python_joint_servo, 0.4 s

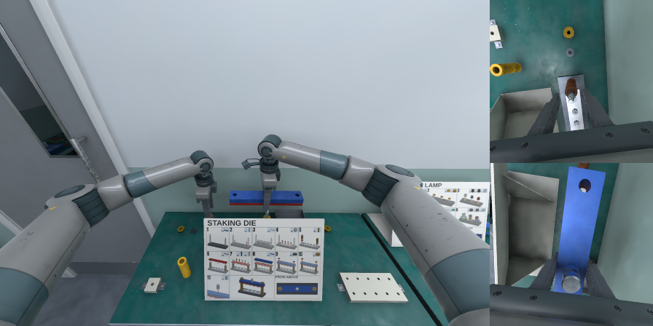R joints 81 23 -81 88 -99 95 -25, 655 -92 1023, 0 0 -100, 100 -2 0, 50. L joints 74 29 -79 89 76 -92 -32, 659 151 960, 0 0 -100, 100 0 0, 50. Torso joints 806. Base. Camera 149 -1 1551, 83 -1 -55, -1 -100 0
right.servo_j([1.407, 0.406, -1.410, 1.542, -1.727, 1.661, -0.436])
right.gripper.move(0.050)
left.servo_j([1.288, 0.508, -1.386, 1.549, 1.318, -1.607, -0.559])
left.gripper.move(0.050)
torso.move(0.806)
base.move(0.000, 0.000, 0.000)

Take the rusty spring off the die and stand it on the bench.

right.servo_j([1.412, 0.406, -1.406, 1.547, -1.723, 1.667, -0.432])
right.gripper.move(0.040)
left.servo_j([1.280, 0.508, -1.388, 1.547, 1.312, -1.600, -0.560])
